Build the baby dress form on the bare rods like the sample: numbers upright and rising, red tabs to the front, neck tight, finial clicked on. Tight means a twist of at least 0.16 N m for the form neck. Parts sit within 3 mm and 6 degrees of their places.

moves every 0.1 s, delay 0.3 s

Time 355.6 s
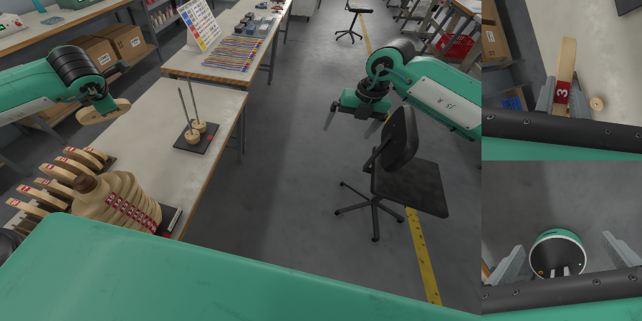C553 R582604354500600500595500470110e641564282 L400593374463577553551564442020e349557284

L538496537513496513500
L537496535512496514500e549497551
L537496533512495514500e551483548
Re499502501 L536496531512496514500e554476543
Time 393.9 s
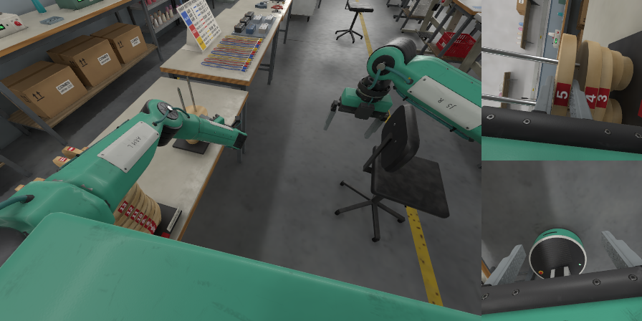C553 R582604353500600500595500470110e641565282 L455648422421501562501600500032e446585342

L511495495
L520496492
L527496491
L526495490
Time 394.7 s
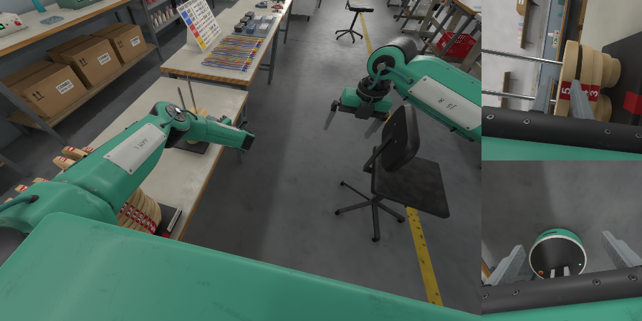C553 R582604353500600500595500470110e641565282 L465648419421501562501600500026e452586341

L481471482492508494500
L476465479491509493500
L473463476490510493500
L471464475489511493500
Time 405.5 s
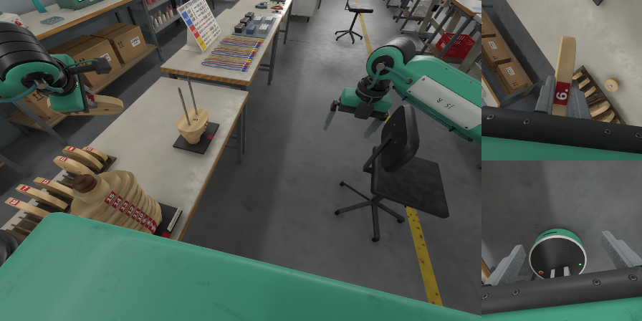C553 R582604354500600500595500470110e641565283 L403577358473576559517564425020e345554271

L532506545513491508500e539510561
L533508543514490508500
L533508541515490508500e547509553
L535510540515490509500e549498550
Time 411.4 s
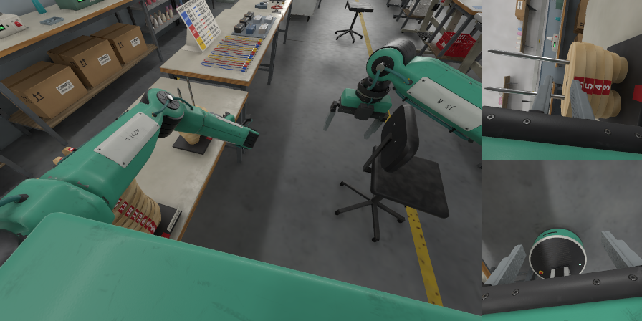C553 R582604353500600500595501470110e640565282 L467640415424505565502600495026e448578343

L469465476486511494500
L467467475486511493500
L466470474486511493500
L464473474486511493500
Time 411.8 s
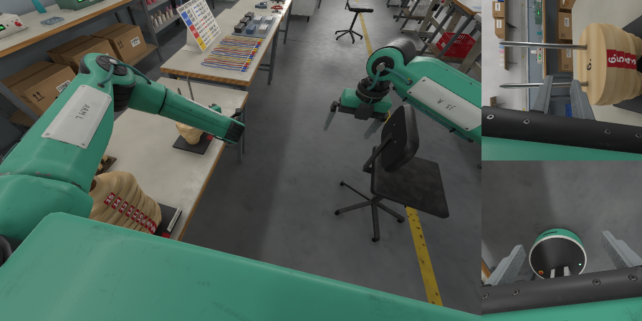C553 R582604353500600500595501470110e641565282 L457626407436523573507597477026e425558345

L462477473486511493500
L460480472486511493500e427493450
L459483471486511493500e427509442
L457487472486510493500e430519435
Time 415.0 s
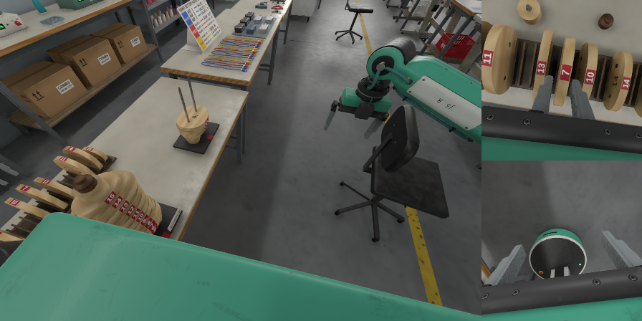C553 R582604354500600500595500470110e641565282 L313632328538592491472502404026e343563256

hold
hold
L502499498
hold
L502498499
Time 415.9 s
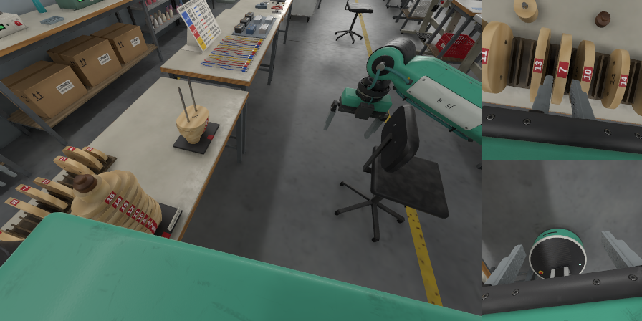C553 R582604354500600500595500470110e641565283 L312633328537592489472501404026e343562257

L505508497e500503501
L507514496e500504499
L509519495500501500500
L510522494
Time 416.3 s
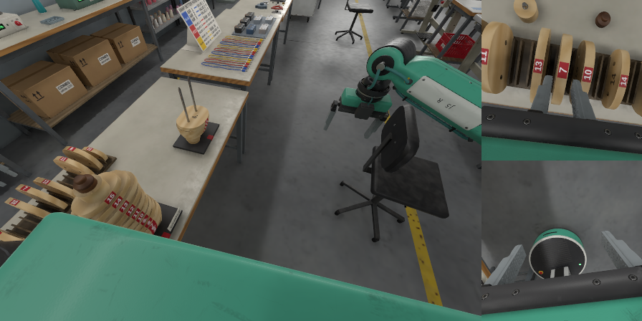C553 R582604354500600500595500470110e641565283 L312633328537592489472501404033e343562257

L511521495500500500500e500493503
L509519496e500493507
L507515497e500495508
L505509498e500496506
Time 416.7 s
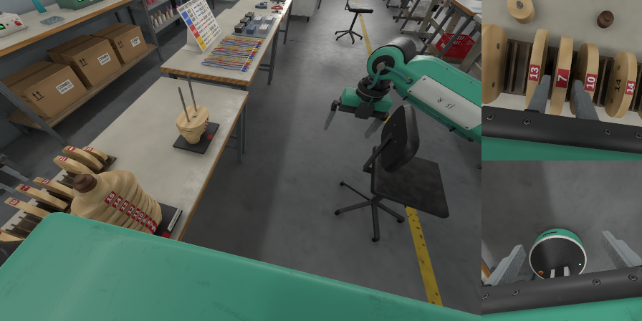C553 R582603354500600500595500470110e641565283 L316641327537592489471500404033e343563257

Le500497504
hold
hold
L501499498
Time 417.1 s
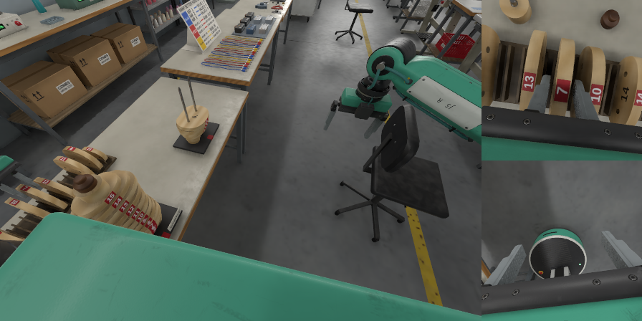C553 R582604354500600500595500470110e641565282 L318648326538592488471500404033e343561258

L501499499500500500467
hold
hold
hold
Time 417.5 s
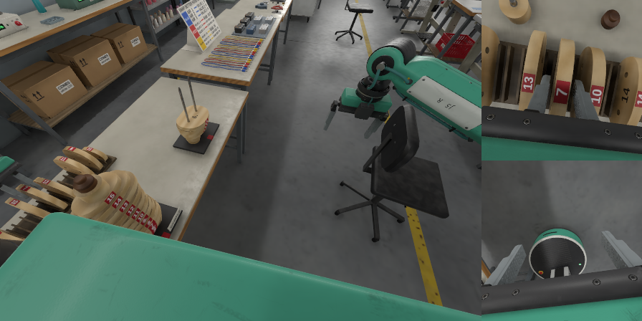C553 R582604354500600500595500470110e641565283 L319649325538592489471500404033e343561258

L500498498
L498491499
L494481501
L491471503
L490465503
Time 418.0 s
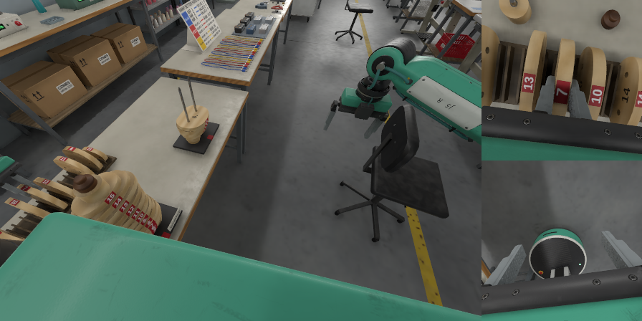C553 R582604354500600500595500470110e641565282 L319649326538592489471500404020e343561258

L496460501502498501500
L503457499503496503500e498507477
L513455496505494504500
L522453494507493504500
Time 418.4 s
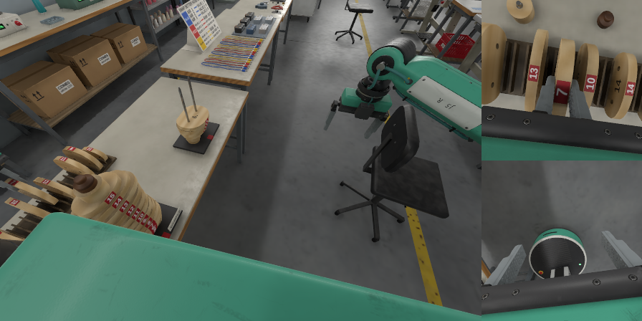C553 R583604354500600500595500470110e641565282 L315639327538592489471500404020e343560257

L528453492508491505500
L533454492509490505500e504511461
L536456494509490505500e506512465
L537457496509490504500e506509471
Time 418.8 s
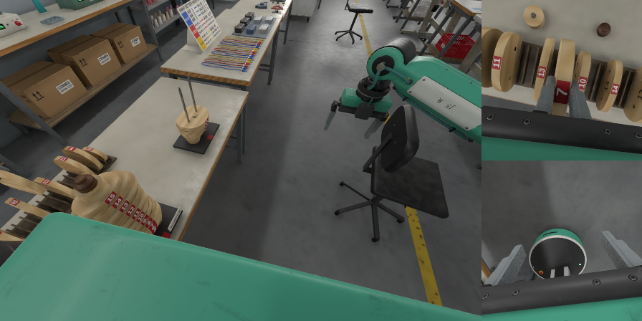C553 R583604354500600500595500470110e642565282 L319620326533595498479505402020e342563242

L539457499510490504500e505506479
L541459502511490505500e505508482
L543461505511490505500e503507490
L545464507511490504500e502506494
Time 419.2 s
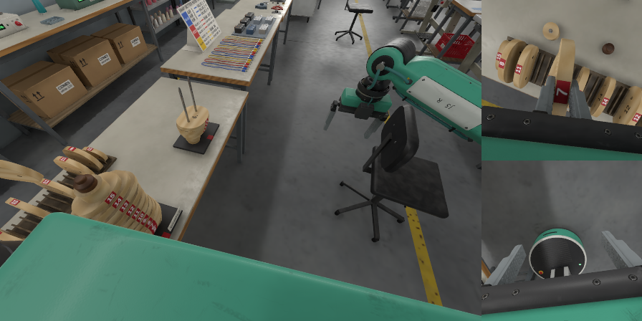C553 R582604354500600500595500470110e641565283 L333601323523596515493517402020e345567226

L546466511512491504500e500503501
L547468514513491503500e499500506
L549472517513491503500e496499512
L550475520513491503500e494496519
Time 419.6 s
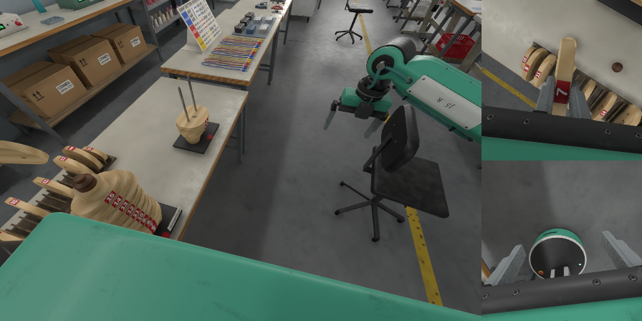C553 R582604354500600500595500470110e641565283 L351585325512594533506532405020e346570221

L550480523513492503500e493495526
L550482526513492503500e493490535
L549486527513492502500
L549489529513493502500
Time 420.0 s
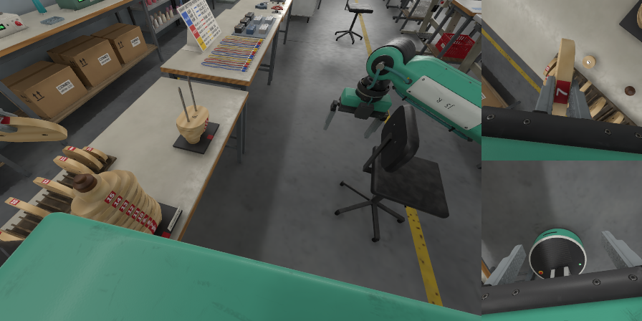C553 R582603354500600500595500470110e641565283 L371573332502586550516549415020e345569226

L548493531513494502500
L547496532512494502500
L546498534512494503500
L545499535512493503500
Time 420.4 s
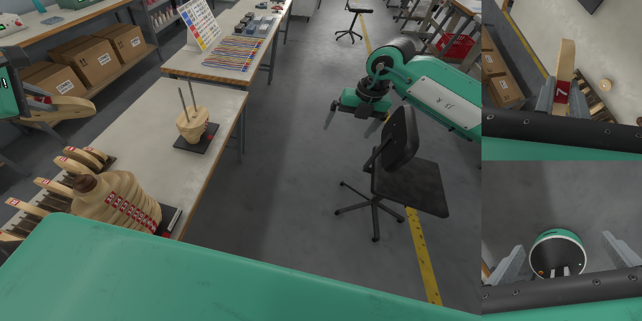C553 R582604354500600500595500470110e641565283 L391568344492575565523565428020e342564241

L544502536512492504500
L542504536512492505500
L540506536512492506500e534488575
L538507537511491507500
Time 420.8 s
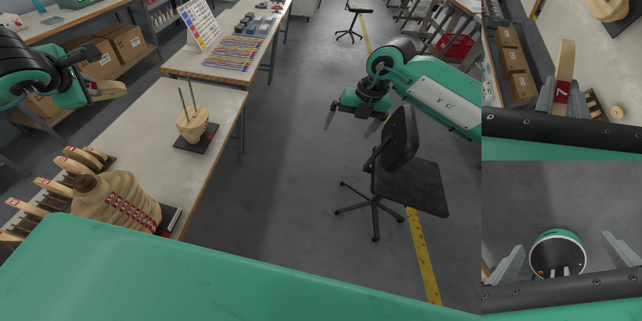C553 R582604354500600500595500470110e641565283 L411568359482563576527577442020e344555268

L537509538511490508500
L536512539511490508500
L533514539510489508500e555497558
L530516539509489509500e557488551
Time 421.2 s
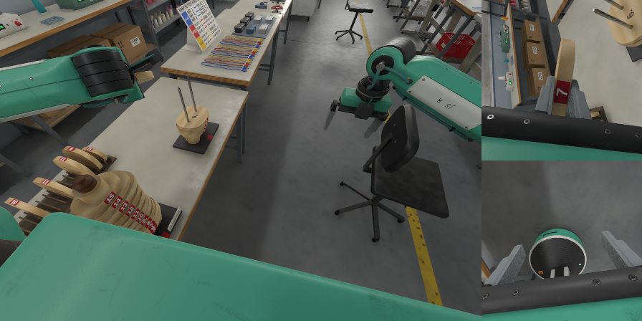C553 R582604354500600500595500470110e641565282 L427571375468548582526588459020e357550299

L529517539509488510500e563480547
L527519539509488510500e569479542
L525520540509487511500e574482537
L522521540508486511500e579489532
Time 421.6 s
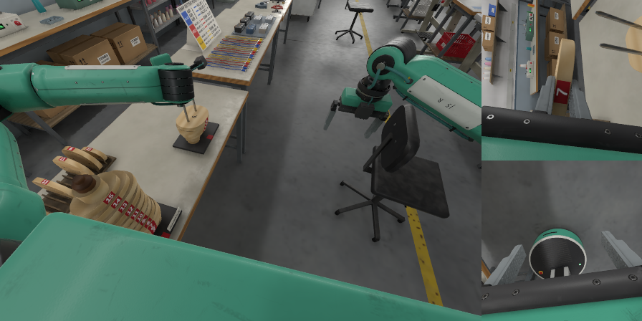C553 R582603354500600500595500470110e641565282 L442577392451531581521595476020e379549324

L518519535507488509500e574497524
L514518530506489508500e568502517
L509513522505492507500e551510511
L506508515503494505500e533513506
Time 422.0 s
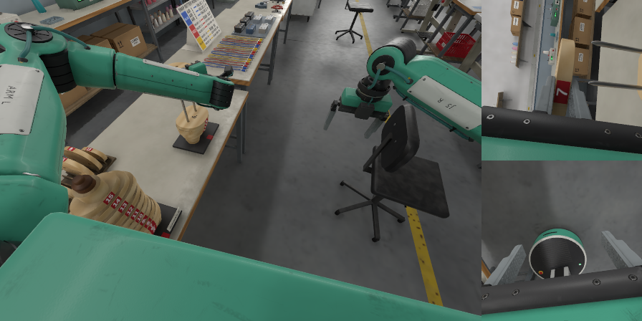C553 R582604354500600500595500470110e641565282 L453587410433512573509599492020e409542340

L501504507
hold
hold
L498498499
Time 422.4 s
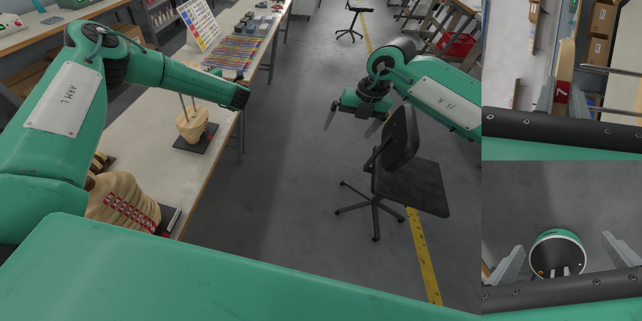C553 R582604353500600500595500470110e640565282 L458594420424500564500600500020e430544345

L499499500501499501500
L499499499
L499502499
L498509499500501500500
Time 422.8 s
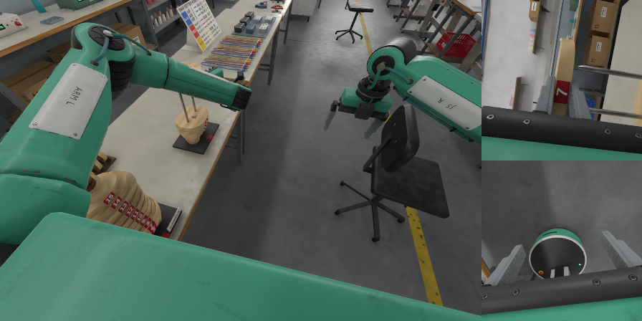C553 R582604353500600500595500470110e641565282 L458594421423500564500600500020e431545345

L497516499
L497519499
L499519499
L500521498
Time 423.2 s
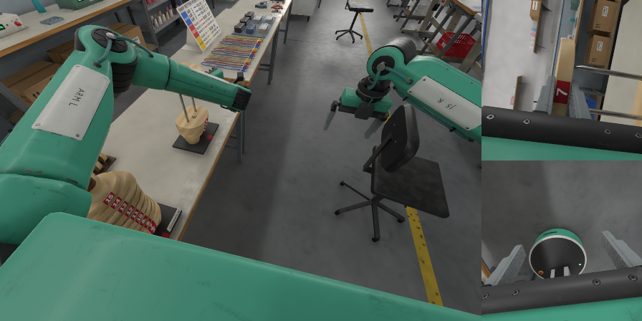C553 R582604353500600500595500470110e641565282 L458596421423499564499600500020e432546345

L499529499500501500500
L499537500
L500543500
L500547500
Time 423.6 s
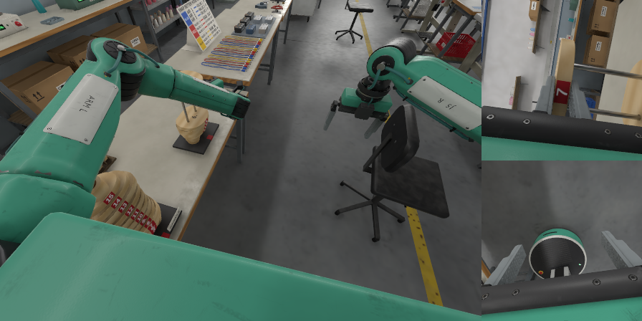C553 R582604354500600500595500470110e641565282 L458605421423499564499600500020e433552346

L500547500
L500542499
L499533499
L499522500
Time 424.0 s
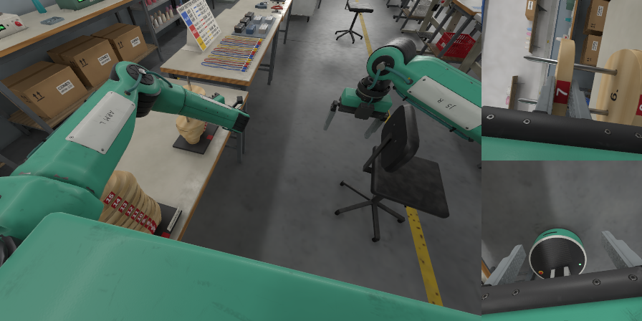C553 R582604354500600500595500470110e641565282 L458622421423499564499600501020e438565346

L499513500
L500505500
hold
hold
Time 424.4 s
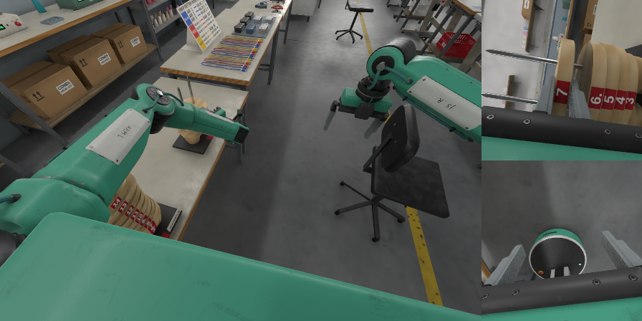C553 R582604354500600500595500470110e640565282 L458638421423499564499600500020e443576344

hold
L499498500500501500514
L499498500500501500506
hold
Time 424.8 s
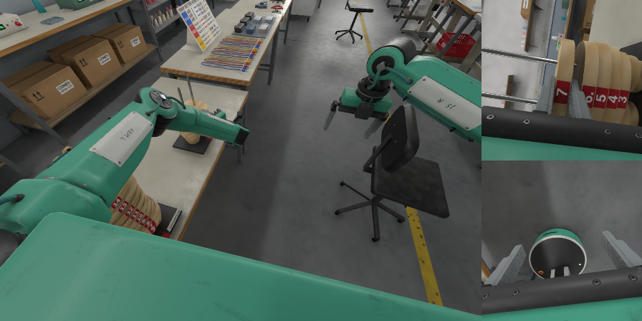C553 R582604354500600500595500470110e641565282 L458639421423499564499600500020e443578344

L499498499
L503498498
L512498496
L521498493
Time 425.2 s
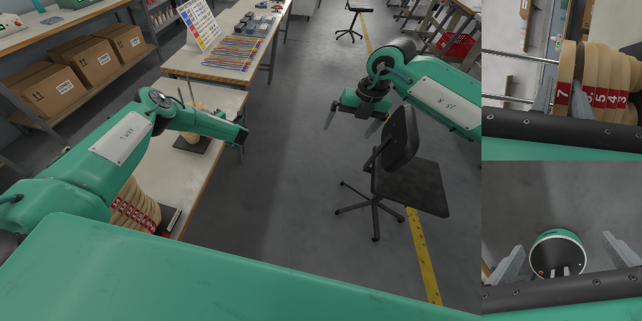C553 R582604353500600500595500470110e641565282 L458639421423500564500600500026e443577344

L531498490
L536497487
L530496486499501500500
L513493488498502499500
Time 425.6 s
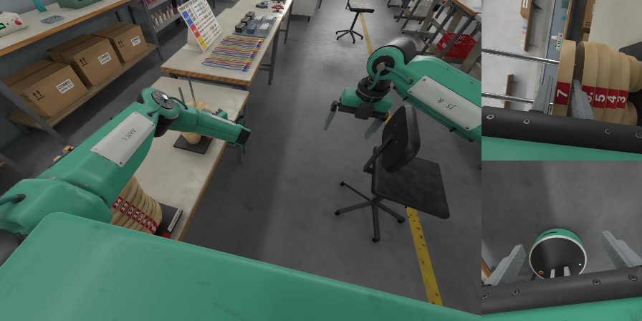C553 R582604353500600500595500470110e642565281 L461639420423499563499600500026e446578343

L497489487495503497500
L486485483491504495500
L479479478488506494500
L475475474487508493500
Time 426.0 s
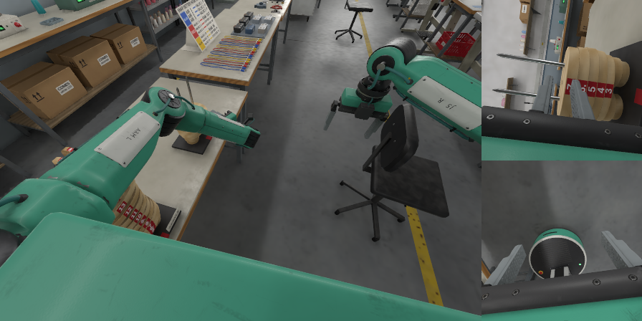C553 R582604353499600500595501470110e640565282 L469638416425502566500600498026e448577344

L472474473486509492500
L470476474485509493500
L468479476485509493500
L466482478485509493500
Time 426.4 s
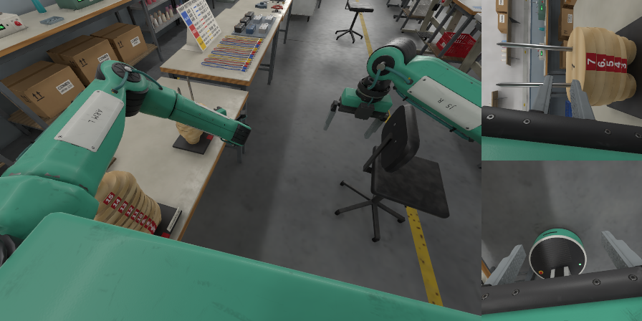C553 R582604353500600500595500470110e641565282 L461629406433520571508598480026e431562345

L465483480485510493500
L462486482485511493500
L460490484486511493500
L458493487486511493500e436500453
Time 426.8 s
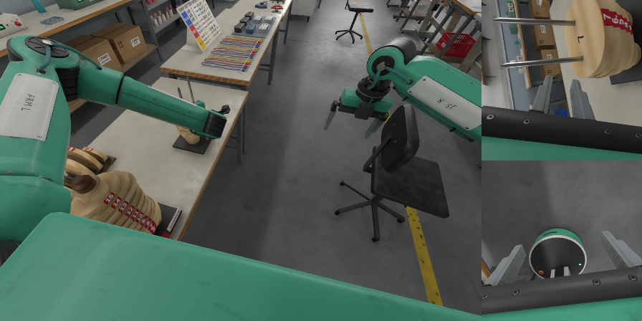C553 R582604354500600500595500470110e641565282 L448620397446542573513590458026e405548339

L456497491487512494500e437513447
L453502495488513494500e442519443
L450507499488513495500
L450510504490513495500
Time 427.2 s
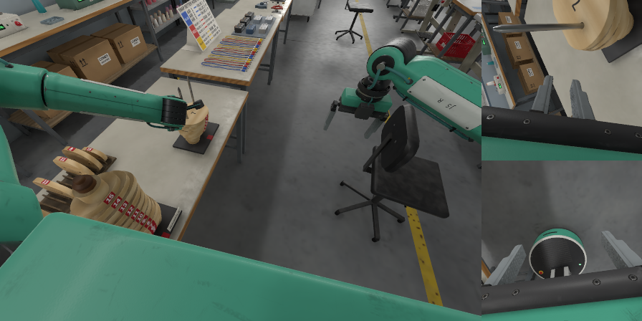C553 R582604354500600500595500470110e641565282 L431616391464562570513578438026e377542321

L451514507491512495500e474515460
L451517508492512496500
L450517507491512496500
L450515504490511495500
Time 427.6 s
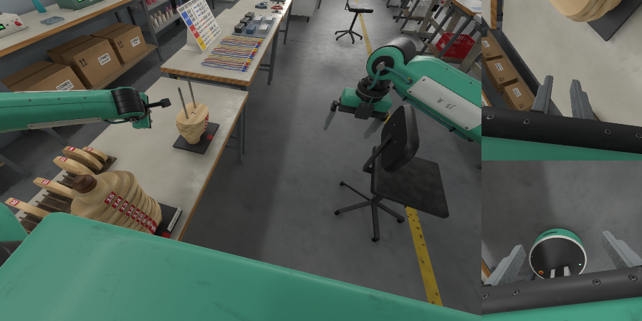C553 R582604354500600500595500470110e641565282 L411620392482575564505566425026e357549298

L450513499490511495500
L449512495489510495500
L449510492488510495500
L450508489487510494500
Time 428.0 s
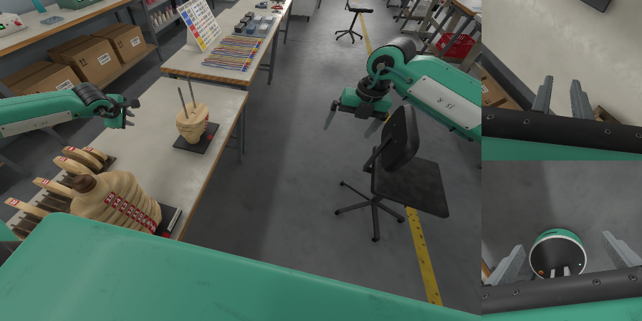C553 R582603354500600500595500470110e641565282 L389627395497584555497555416026e350554286

L449507485485509494500
L450505483485509494500
L450502480485509494500
L450501477485508494500e510497520
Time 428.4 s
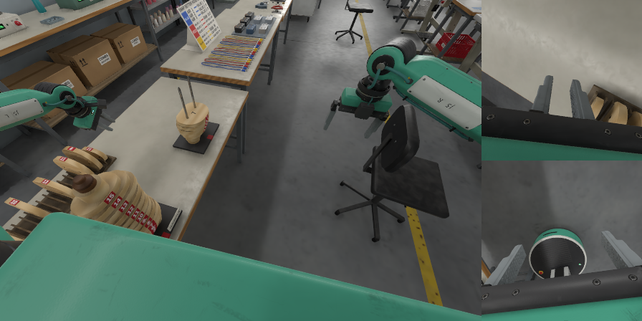C553 R582603354500600500595500470110e641565282 L367632392511592538488539409026e348555281

L451499475484507494500e512497527
L455497475484507495500e515499531
L461497477486506496500
L470497481489505497500
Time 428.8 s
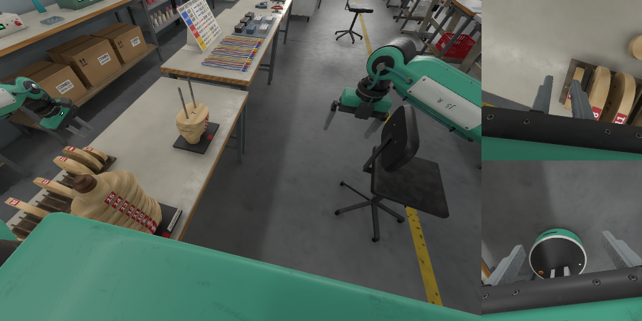C553 R582604354500600500595500470110e641565282 L345634383524596515479520404026e350555285

L479497485492503498500
L487497489494502499500
hold
hold
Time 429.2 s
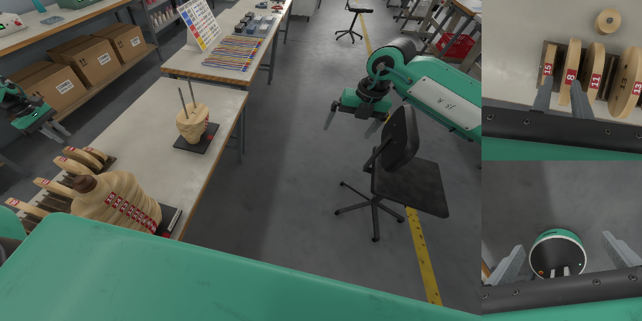C553 R582604354500600500595500470110e641565282 L330634375531595495472504404026e356556297

hold
hold
hold
L503505497500500500507
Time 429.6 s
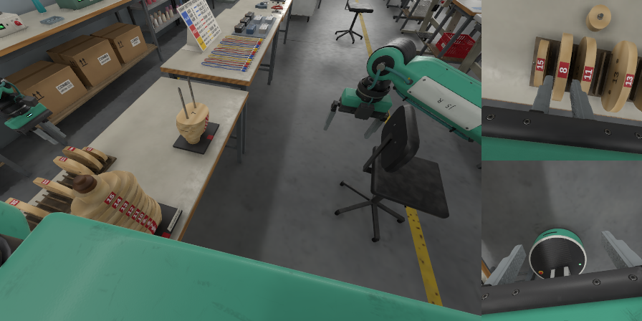C553 R582604354500600500595500470110e641565282 L327633373531595491471501404026e358558301

L506513495
L508519494
L509522495
L510523496
L509522496
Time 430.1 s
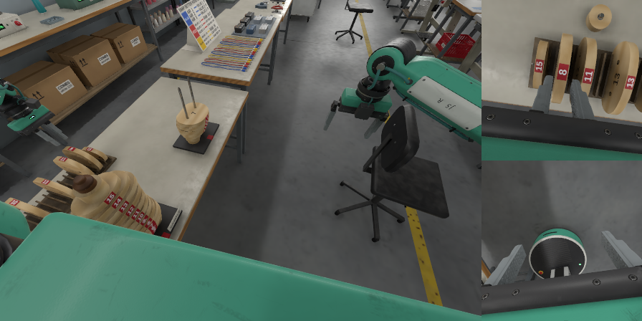C553 R582604354500600500595500470110e641565282 L328636373531595491471500404026e358559300

L508518496
L506513497
L503506498
hold
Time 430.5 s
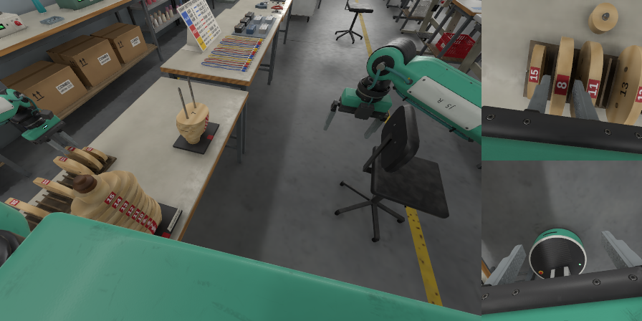C553 R582604354500600500595500470110e641565282 L332647371531594491471500404033e357561300

hold
hold
hold
hold
